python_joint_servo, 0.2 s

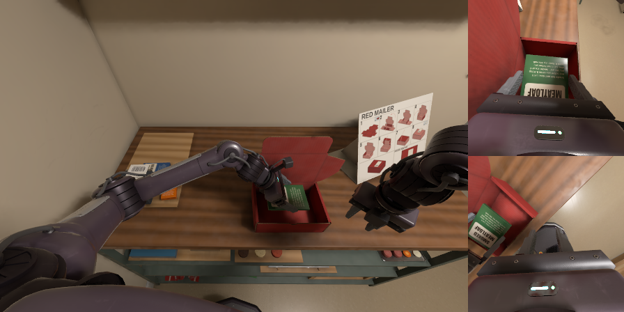R joints 115 58 -117 121 -76 3 -4, 429 -242 1052, 11 0 -99, -42 -91 -5, 41. L joints 46 27 -58 93 -56 -17 -128, 507 -71 973, 19 -67 -71, -96 -28 0, 94. Torso joints 822. Base. Head 16 47. Camera 133 20 1533, 65 19 -73, 27 -96 0
right.servo_j([2.001, 1.015, -2.035, 2.118, -1.323, 0.046, -0.066])
right.gripper.move(0.041)
left.servo_j([0.794, 0.470, -1.008, 1.620, -0.970, -0.294, -2.234])
left.gripper.move(0.094)
torso.move(0.822)
base.move(0.000, 0.000, 0.000)
head.move(0.278, 0.820)

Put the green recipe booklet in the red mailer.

right.servo_j([2.001, 1.015, -2.034, 2.119, -1.324, 0.046, -0.064])
left.servo_j([0.759, 0.412, -1.068, 1.494, -0.858, -0.281, -2.345])
left.gripper.move(0.084)
head.move(0.276, 0.821)
